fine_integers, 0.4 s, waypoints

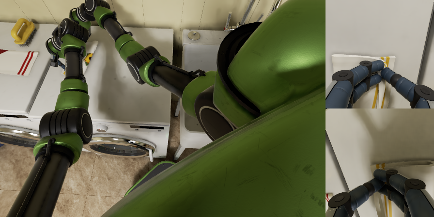R 873 -200 344, 33 23 -91, -75 -52 -40, 0, tips 0 -1 142, 12 -1 145, -12 0 145. L 752 -54 342, 21 18 -96, 72 63 28, 0, tips 0 10 144, 12 -2 146, -12 -3 146. Camera 83 -43 942, 33 -30 -90, -67 -74 0
87311,-20011,34424,-24471,12777,-2682,0,0,-127,14232,1152,-65,14462,-1152,-18,14532,75178,-5450,34249,12424,27321,3903,0,0,979,14437,1152,-206,14560,-1151,-339,14626

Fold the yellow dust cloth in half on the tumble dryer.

87418,-19902,34462,-24364,12729,-2722,0,0,1843,12999,1151,-1710,13513,-1152,-1777,13493,75277,-5411,34278,12401,27284,3967,0,0,-1549,13008,1151,1659,13478,-1151,1693,13502
